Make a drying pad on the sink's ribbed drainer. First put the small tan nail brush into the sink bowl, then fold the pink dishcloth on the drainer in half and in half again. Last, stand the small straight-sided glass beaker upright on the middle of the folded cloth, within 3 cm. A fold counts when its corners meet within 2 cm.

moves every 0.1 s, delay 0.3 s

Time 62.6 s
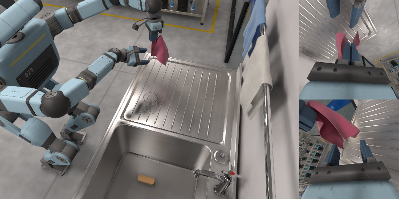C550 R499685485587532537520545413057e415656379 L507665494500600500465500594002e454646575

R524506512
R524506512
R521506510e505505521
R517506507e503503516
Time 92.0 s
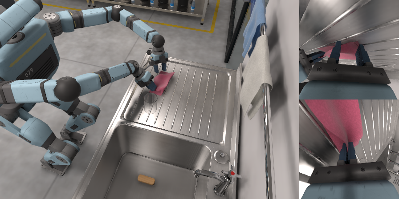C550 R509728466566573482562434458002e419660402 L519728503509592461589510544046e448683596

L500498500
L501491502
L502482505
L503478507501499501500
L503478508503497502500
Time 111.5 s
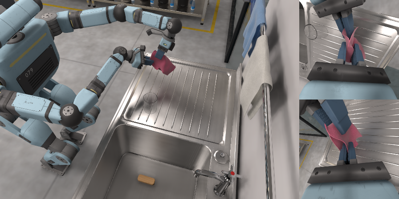C550 R506694484589542515508519402002e417688390 L514686485460590483519526595018e461664561

hold
hold
hold
hold
L500500501500500500516
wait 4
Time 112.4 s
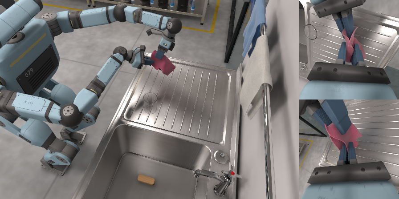C550 R506694484589542515508519402002e417688390 L514686485460590483519526595018e461664561

hold
L504495502501500500508
L513486505e500488489
L516483507e500486488
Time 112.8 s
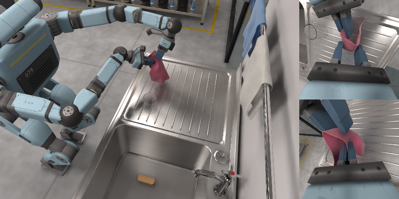C550 R506694483589543515508519402002e417688389 L514686485460590483519526595034e461664561

L514485510
R499500500497499500500 L511491516497502496500
R498499498492498502500 L508497521493506489500
R497495497489497503500 L504499527490509484500
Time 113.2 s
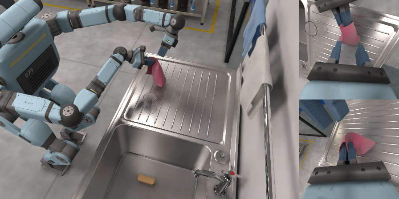C550 R506694483589543515508519402002e417688389 L518681487460590484519526595042e461660557

R496492496488497503500 L501499531489509482500
R495491494488498503500 L499499533489509482500e485506553
R495489493488498503500 L497500532490509483500
R495488492487497504500 L495500529489509483500
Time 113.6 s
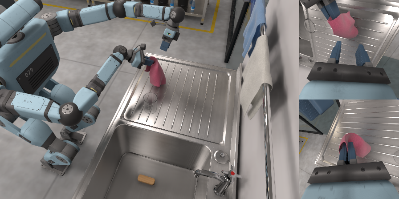C550 R505693483588546513510509401002e418684389 L522679496472593478531531590042e459660568

R496488491487497504500 L493499524489509483500
R497489492487496504500 L492500519491509484500
R497490493487495505500 L491502513494509486500
R498491492486494505500 L490505510496508487500
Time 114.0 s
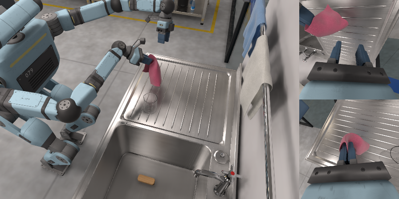C550 R503688479585552507514491401002e418676388 L520679510494593464552533579042e451664590

R498490492485493506500 L490509510497508487500
R498489493485493506500 L489512510497508487500
R498488493486493506500 L489514509496508487500e480508525
R499488493486493506500 L488517508496508487500
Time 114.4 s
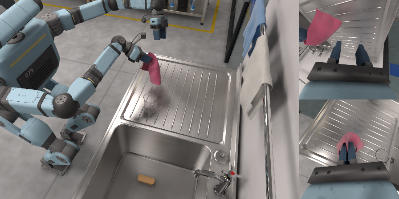C550 R502684476581559502523472407002e418668387 L516680517510589455569527567042e444669605

R499488492485493506500 L487519507496507487500
R499488492485493506500 L487520506496508487500
R499487492485493506500 L486522506497508487500
R499490494489495504500 L488517504497506490500
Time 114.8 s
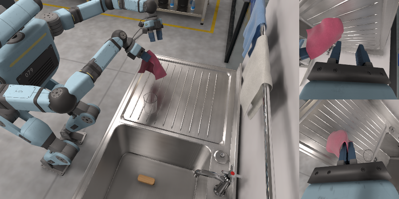C550 R501679473575566497536455418002e417660388 L511686521522583448581514557042e435673616

R500495498495498502500 L494507502498503495500
hold
L501500500
hold
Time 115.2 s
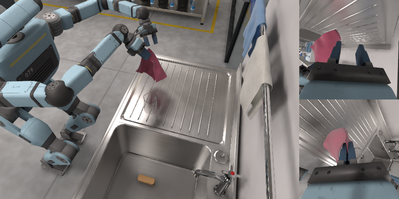C550 R500673469570570489547443433002e416653389 L506694523531575441588501547042e426677624

hold
hold
hold
hold
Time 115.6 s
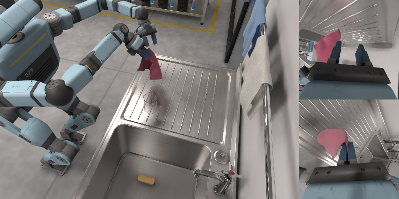C550 R501673469570571489548442434002e416652390 L505695523531574440589500546042e425678625

hold
hold
hold
hold
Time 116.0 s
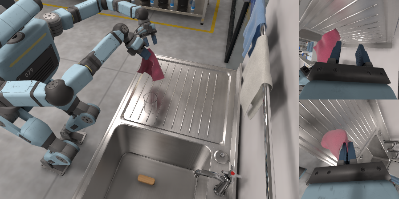C550 R501673469570571489548442434002e416652390 L505695523531574440589500546042e425678625

hold
hold
hold
hold
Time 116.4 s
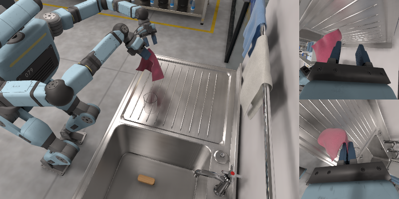C550 R501673469570571489548442434002e416652390 L505695523531574440589500546042e425678625

hold
hold
hold
hold
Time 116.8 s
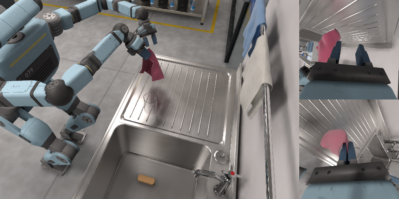C550 R501673469570571489548442434002e416652390 L505695523531574440589500546042e425678625

hold
hold
hold
hold
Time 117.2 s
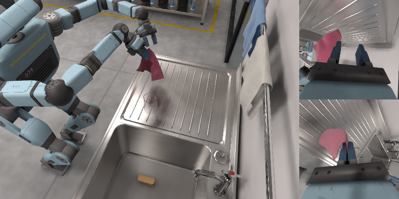C550 R501673469570571489548442434002e416652390 L505695523531574440589500546042e425678625

hold
hold
hold
hold
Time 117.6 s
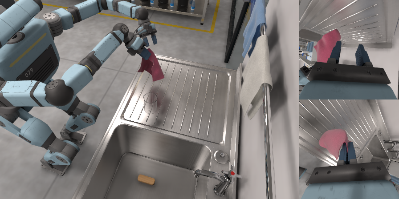C550 R501673469570571489548442434002e416652390 L505695523531574440589500546042e425678625

hold
hold
hold
hold
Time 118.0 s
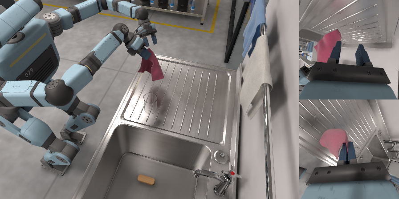C550 R501673469570571489548442434002e416652390 L505695523531574440589500546042e425678625

hold
hold
hold
hold
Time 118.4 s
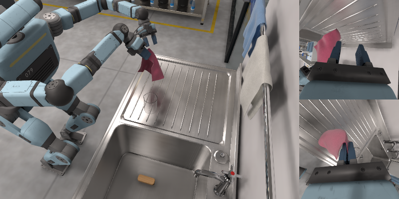C550 R501673469570571489548442434002e416652390 L505695523531574440589500546042e425678625

hold
hold
hold
hold
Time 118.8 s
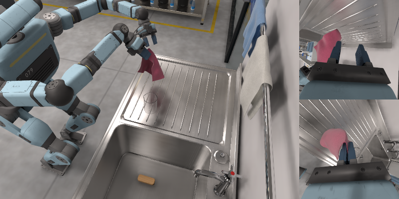C550 R501673469570571489548442434002e416652390 L505695523531574440589500546042e425678625

hold
hold
hold
hold
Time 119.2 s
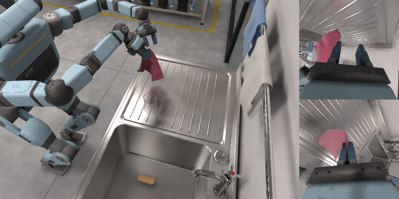C550 R501673469570571489548442434002e416652390 L505695523531574440589500546042e425678625

hold
hold
hold
hold
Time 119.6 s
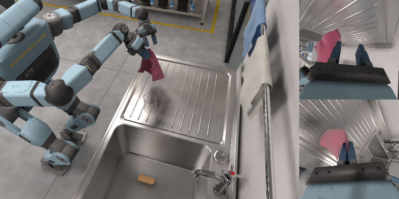C550 R501673469570571489548442434002e416652390 L505695523531574440589500546042e425678625

hold
hold
hold
hold
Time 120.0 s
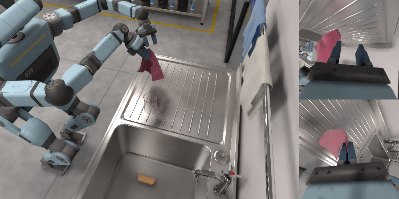C550 R501673469570571489548442434002e416652390 L505695523531574440589500546042e425678625

hold
hold
hold
R499500499501505501500 L489500494499498499500
